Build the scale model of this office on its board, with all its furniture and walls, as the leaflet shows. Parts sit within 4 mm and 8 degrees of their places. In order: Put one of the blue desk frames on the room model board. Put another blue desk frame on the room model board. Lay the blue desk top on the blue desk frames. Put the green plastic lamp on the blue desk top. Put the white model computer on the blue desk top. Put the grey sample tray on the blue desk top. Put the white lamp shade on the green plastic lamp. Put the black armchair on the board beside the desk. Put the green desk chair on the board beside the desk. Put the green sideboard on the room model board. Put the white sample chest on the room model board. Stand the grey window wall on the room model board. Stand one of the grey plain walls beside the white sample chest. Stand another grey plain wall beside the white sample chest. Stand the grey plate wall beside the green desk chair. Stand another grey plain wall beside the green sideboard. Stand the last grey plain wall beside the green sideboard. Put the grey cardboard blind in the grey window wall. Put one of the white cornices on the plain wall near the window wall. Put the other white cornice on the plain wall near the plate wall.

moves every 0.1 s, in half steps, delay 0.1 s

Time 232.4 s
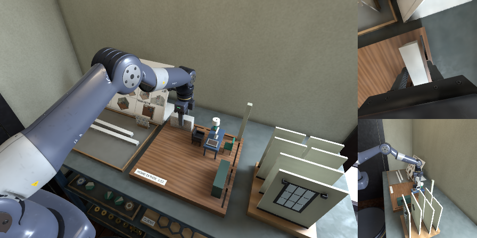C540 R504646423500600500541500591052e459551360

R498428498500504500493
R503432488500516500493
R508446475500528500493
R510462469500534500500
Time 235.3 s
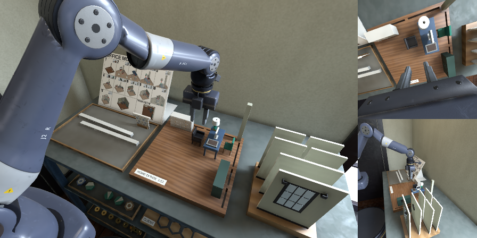C540 R515615385500600500591500459034e459519334

R508496471500532500500
R511494465500536500500
R511494465500536500500
R509496465500538500500
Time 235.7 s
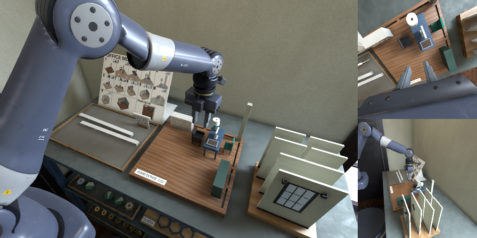C540 R517614379500600500580500440034e459517330

R509494465500538500500
R509494465500536500500
R509494465500536500500
R509494465500538500500
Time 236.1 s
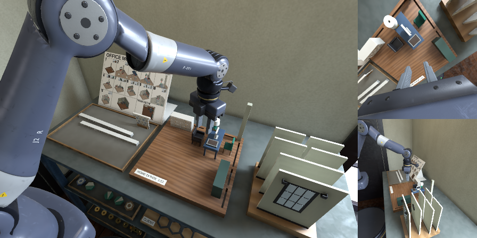C540 R520613371500600500560500420034e460515326

R507496462500538500500
R507496460500536500500
R505496460500536500500
R505496460500536500500
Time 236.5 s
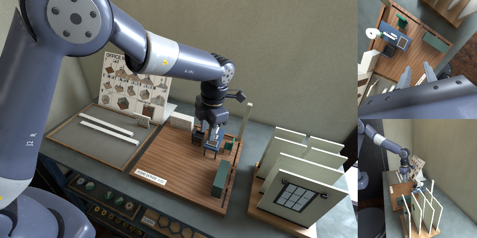C540 R521613363500600500534500406034e460513322

R505496462500536500500
R507496460500538500500
R507498460500538500500
R507498460500536500500
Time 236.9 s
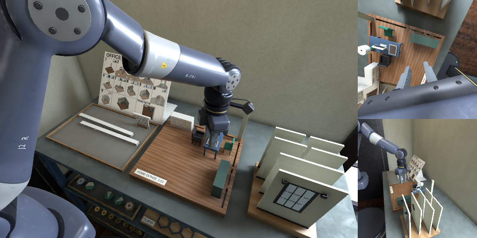C540 R523612353500600500503500400034e460511317

R507496462500536500500
R507494464500536500500
R507494464498536500500
R507496466498534500500
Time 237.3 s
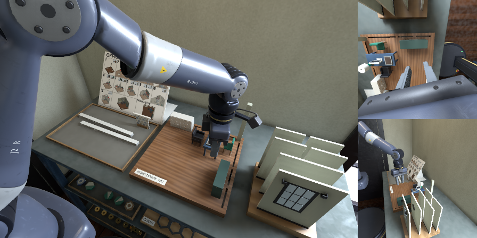C540 R525611345500600500475500403034e459509314

R504496470500528500500
R502496476500522500500
R501498484500516500500
hold
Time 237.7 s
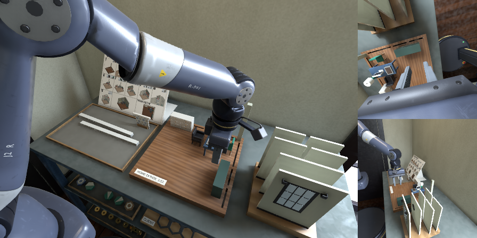C540 R525611341500600500459500409034e459509311

R500498498
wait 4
R498500500
hold
hold
hold
R498494500
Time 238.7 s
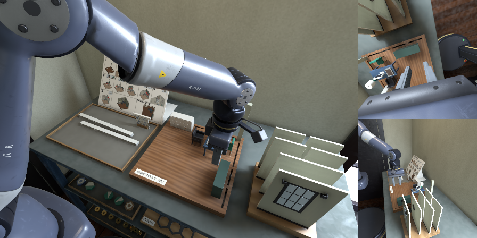C540 R525611340500600500458500409034e459509311

R498480500e498482500
R498464500e498464500
R500454498e498456500
R500452498e498456500
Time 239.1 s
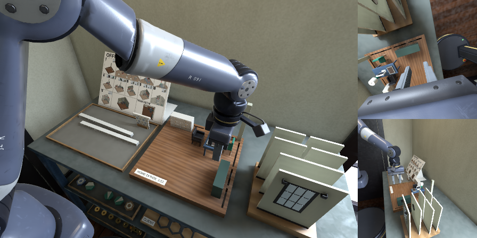C540 R525603340500600500458500409034e459502311

R498454500e498456500
R498466500e502460502
R498482500e504474502
hold
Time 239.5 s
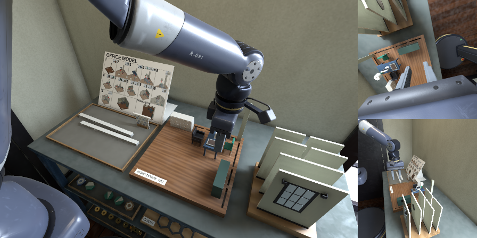C540 R525597340500600500458500409034e459494311

hold
hold
hold
R500498498
hold
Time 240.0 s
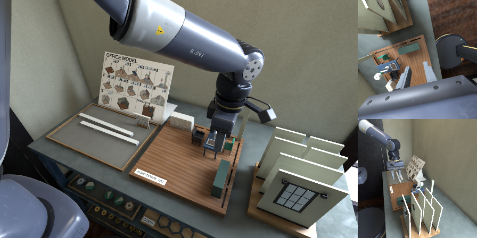C540 R525597340500600500458500409034e459494311

hold
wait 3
B500496500
B500486500
B499472500
